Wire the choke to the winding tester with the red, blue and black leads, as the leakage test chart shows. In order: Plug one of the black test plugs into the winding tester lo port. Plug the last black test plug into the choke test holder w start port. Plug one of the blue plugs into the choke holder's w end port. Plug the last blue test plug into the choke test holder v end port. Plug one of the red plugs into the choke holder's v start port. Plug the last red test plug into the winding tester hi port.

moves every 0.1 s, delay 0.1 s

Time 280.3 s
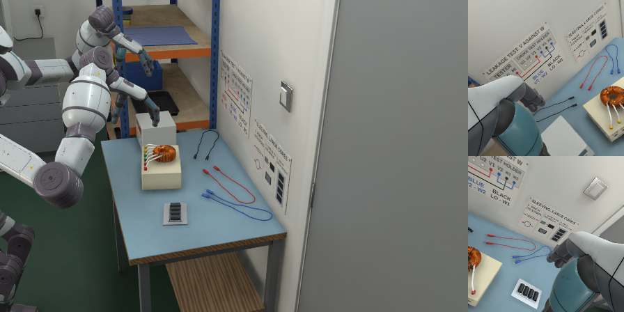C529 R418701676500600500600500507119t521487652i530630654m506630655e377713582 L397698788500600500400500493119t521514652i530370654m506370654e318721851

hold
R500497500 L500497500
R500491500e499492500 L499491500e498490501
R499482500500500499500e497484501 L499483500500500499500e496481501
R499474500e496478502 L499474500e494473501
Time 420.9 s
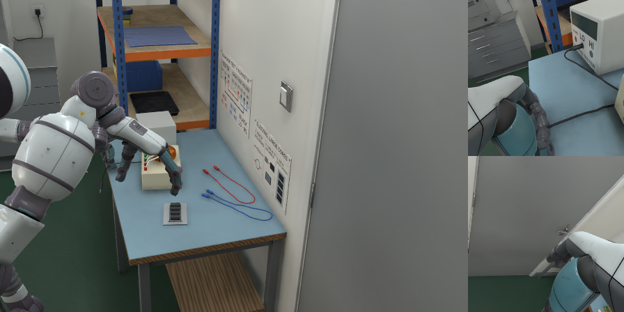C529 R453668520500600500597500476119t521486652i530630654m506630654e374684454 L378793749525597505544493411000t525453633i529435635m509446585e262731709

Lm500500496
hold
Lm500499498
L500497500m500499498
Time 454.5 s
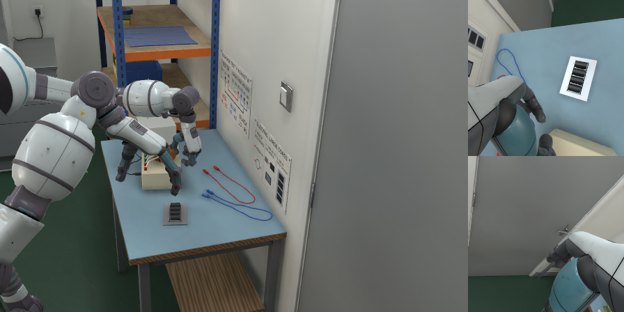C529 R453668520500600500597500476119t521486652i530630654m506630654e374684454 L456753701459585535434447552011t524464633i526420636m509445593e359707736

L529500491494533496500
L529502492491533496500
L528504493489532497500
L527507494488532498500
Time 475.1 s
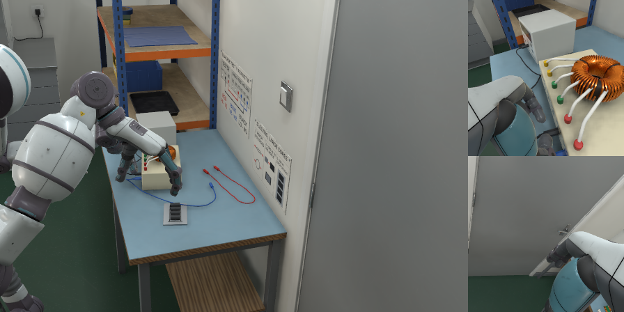C529 R453668520500600500597500476119t521486652i530630654m506630654e374684454 L409780718540591488519479404011t524464633i526419635m509446593e280753691

L503509499499500501500
L502504499
hold
hold
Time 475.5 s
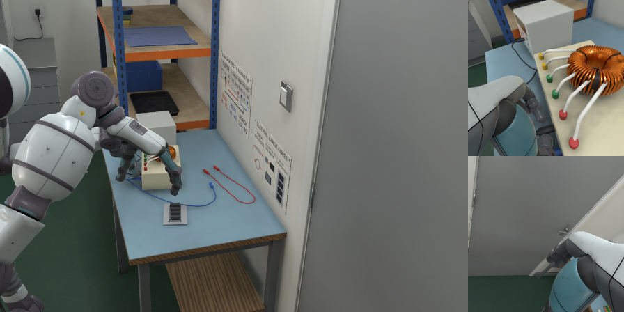C529 R453668520500600500597500476119t521486652i530630654m506630654e374684454 L410784717538592486519478404011t524464633i526419635m509446593e282754691

hold
Lt500497500i500503500
Lt500496500i500505500
hold
Lt500498500i501505500
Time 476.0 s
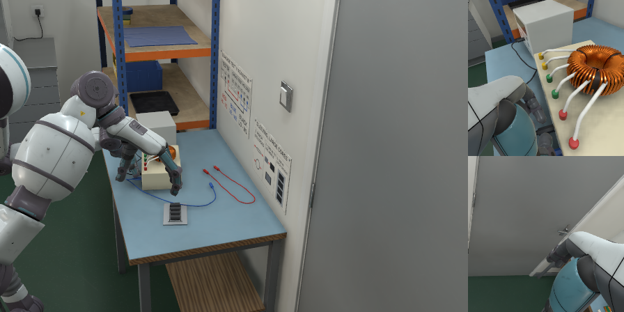C529 R453668520500600500597500476119t521486652i530630654m506630654e374684454 L410784718538592486519478404007t524462633i526422635m509446593e282754691

Lt500498500i501505500
Lt500498500i501505500
Lt500497500i500505500
Lt500496500i500505500
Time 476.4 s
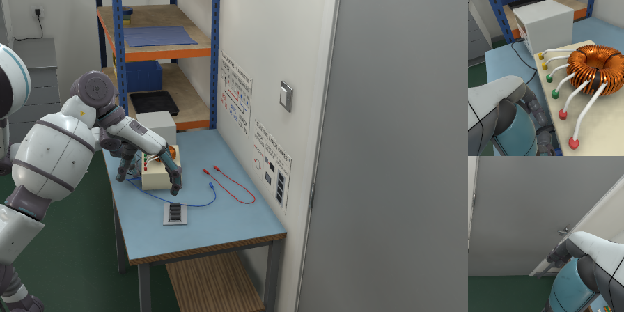C529 R453668520500600500597500476119t521486652i530630654m506630654e374684454 L410784718538592486519478404002t524459633i527428635m509446593e282754691

Lt500500499i500501500
Lt501495497i501505497m500500498
Lt501489495i502510494m500501496
Lt502486493i503513492
Lm500500496
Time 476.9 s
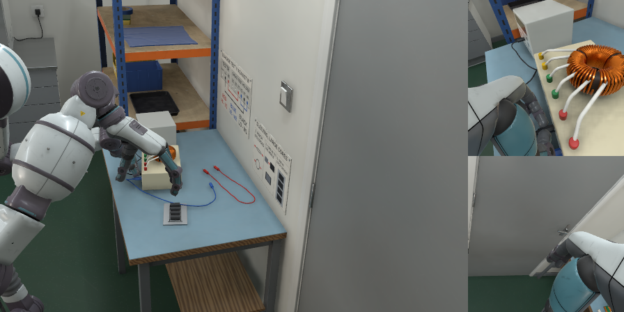C529 R453668520500600500597500476119t521486652i530630654m506630654e374684454 L410784718538592486519478404000t524457633i527431635m509446590e282754691

Lt501485493i502514492m500500496
Lm500500496
Lm500500496
Lt502486493m500500496
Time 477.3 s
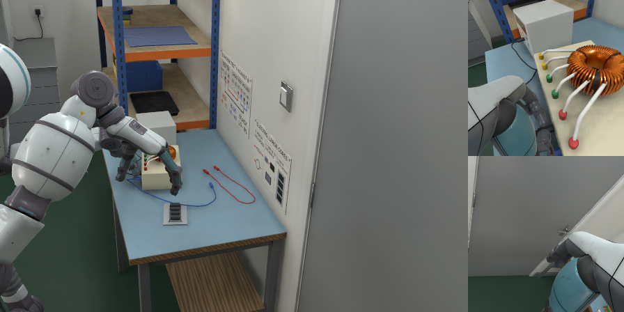C529 R453668520500600500597500476119t521486652i530630654m506630654e374684454 L411784718538592486519478404000t524456633i528431635m509446585e282754691

hold
Lm500499497
hold
hold
L500501500t503480490i504519488m500499498
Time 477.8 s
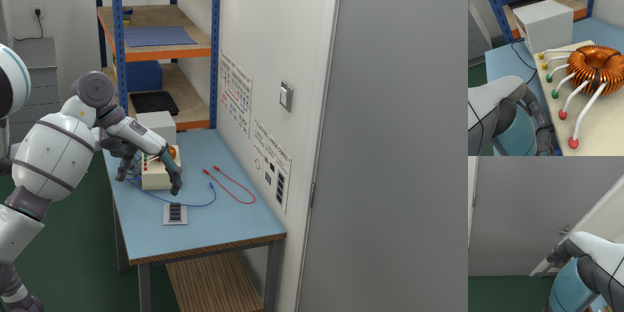C529 R453668520500600500597500476119t521486652i530630654m506630654e374684454 L411784718538592486519478404000t524456633i527431635m509445580e282754691

L501501500t503479489i504520487
L503501501t504478488i505521486
L504500501
L504500501
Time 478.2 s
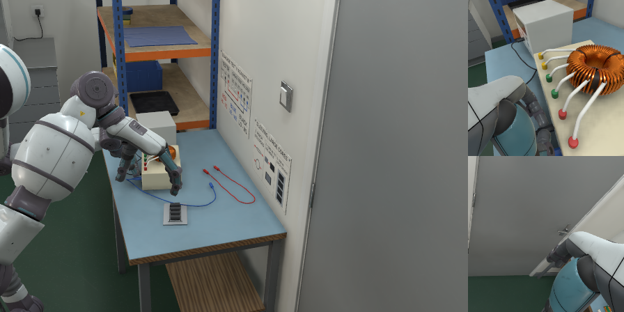C529 R453668520500600500597500476119t521486652i530630654m506630654e374684454 L411785717538592486519478404000t524456633i527431636m509444579e282754691

hold
hold
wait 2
L505500502
L506500502
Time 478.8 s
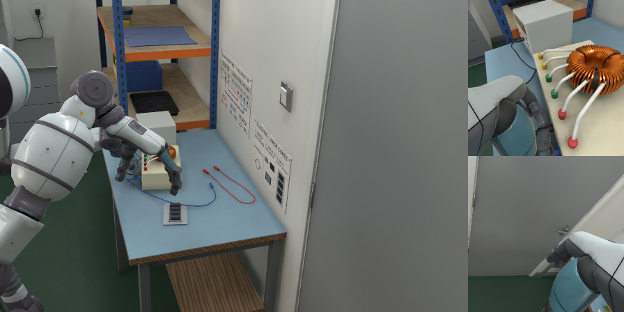C529 R453668520500600500597500476119t521486652i530630654m506630654e374684454 L411784717538592486519478404000t524456633i527431636m509444579e283754691

hold
L506501501
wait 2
L503501501
L501501501
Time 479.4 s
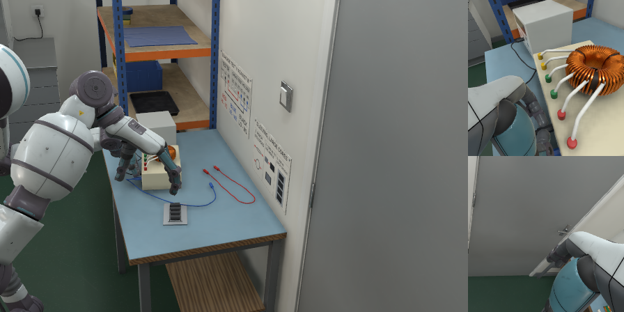C529 R453667520500600500597500476119t521486652i530630654m506630654e374684454 L411784717538591486519478404000t523456633i527431636m509444579e283754691

L499501500
L498501500
hold
hold
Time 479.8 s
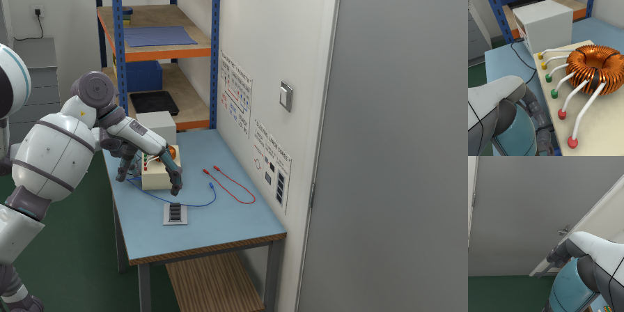C529 R453668520500600500597500476119t521486652i530630654m506630654e374684454 L411785717538592486519478404000t524456633i527431635m509444579e282754690

hold
L500500500t502489495i502512494
L501500500t499500500i500501500
Lt500501500i500499500
L500500500
L497495501t500501500i500499500e497497504
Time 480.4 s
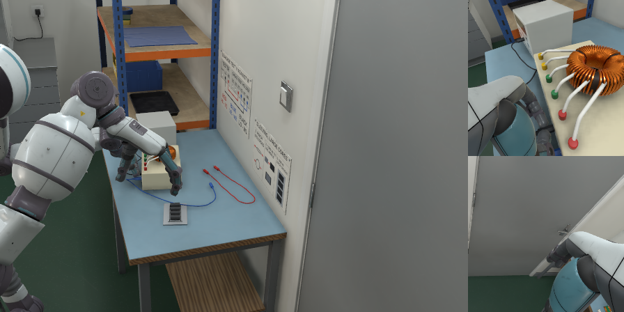C529 R453668520500600500597500476119t521486652i530630654m506630654e374684454 L411784718538592486519478404000t524457633i527430636m509444579e283754691

L493488501i500499500e494495506
L489480502t500505500i499495500m500500501
L486474502500502500500t500508500i499490499m500501506
L484464501499508500500t500506500m500502509
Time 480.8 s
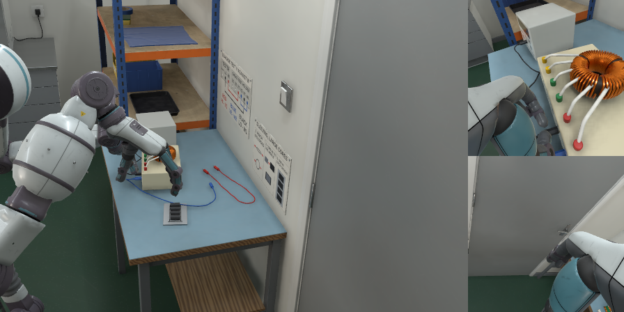C529 R453668520500600500597500476119t521486652i530630654m506630654e375685454 L408780718538592486519478404002t524459633i527428636m509444579e281752692

L485457500498515500500t500502500m500502509e481478522
L493457499497524501500m500500507e483471534
L504463499497531501500m500499505e490468539
L513473500496535502500
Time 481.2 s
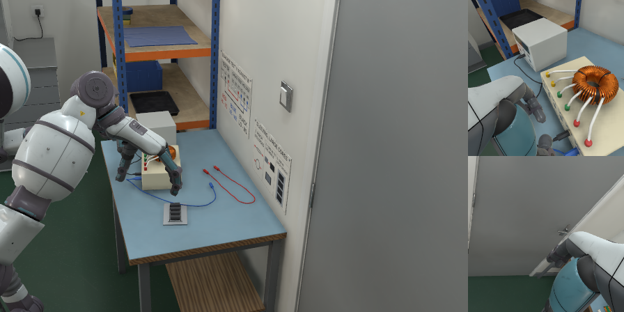C529 R453667520500600500597500476119t521486652i530630654m506630654e374684454 L403764718534591478501476403011t524464633i526420635m509447589e274745700

L520480500496536502500
L524487501497536502500
L527491500498535502500
L528494500498535502500
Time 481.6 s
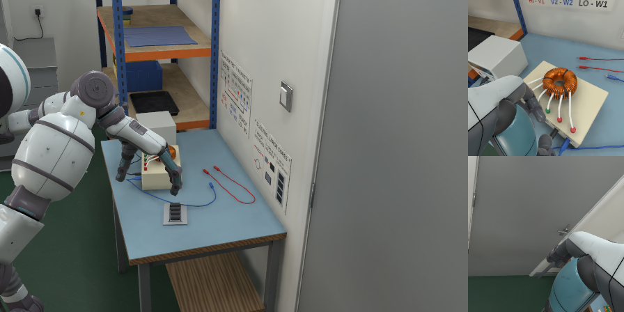C529 R453668520500600500597500476119t521486652i530630654m506630654e374684454 L409756716515591462456471415011t524464633i526419635m509446592e277733717

L528496500498535503500
L528498501499535503500
L529498500500535502500
L528499499502535501500
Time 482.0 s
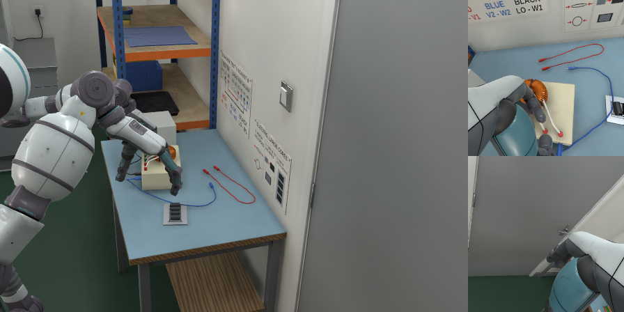C529 R453668520500600500597500476119t521486652i530630654m506630654e374684454 L418754715491591459422467446011t524464633i526419635m509446592e290722731

L528499499502535500500
L527500499503535500500
L528499498503535499500
L528500498504535499500e542470520
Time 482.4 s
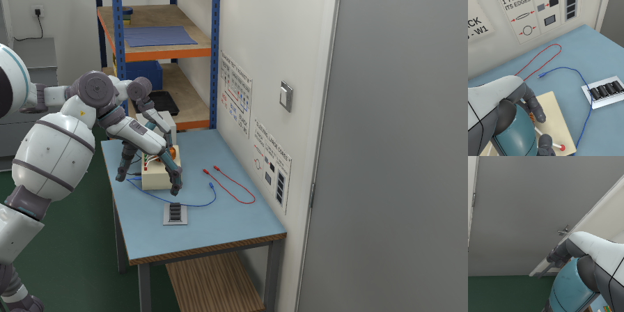C529 R453668520500600500597500476119t521486652i530630654m506630654e374684454 L428753715471591471406467489011t524464633i526419635m509446592e307711741

L527499498504534498500
L526500497503534498500
L526499497503534497500
L526500497503535496500
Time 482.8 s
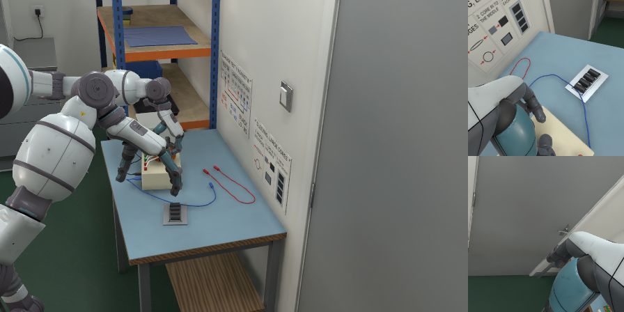C529 R453668520500600500597500476119t521486652i530630654m506630654e375684454 L438753714464593493411468533011t524464633i526419635m509446592e325699748

L525500497502535496500
L524500497502534496500
L523500497502532496500e538467503
L520500497501529497500e534469501
